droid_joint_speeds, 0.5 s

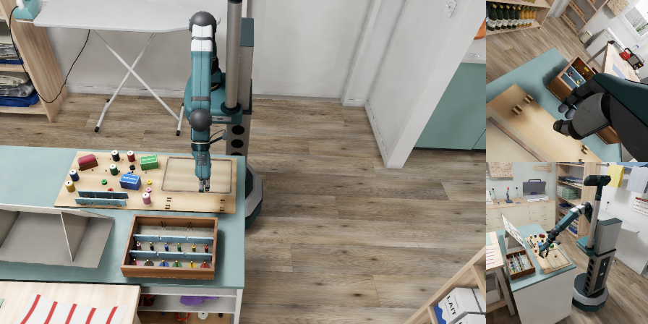R joints -93 29 97 18 0, 13 618 106, 0 0 -100, -5 100 0, 14, tips 15 32 125, 22 61 126, 4 61 125. Torso joints 588. Base. Camera -80 1450 1133, -3 -68 -73, -100 -2 6

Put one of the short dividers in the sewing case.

[0.00, 0.00, 0.00, 0.00, 0.00, 0.86, 0.000, 0.000, 0.000, 0.000, 0.000, 0.000, 0.000, 0.000, 0.000, 0.000, 0.238, 0.000, 0.006]
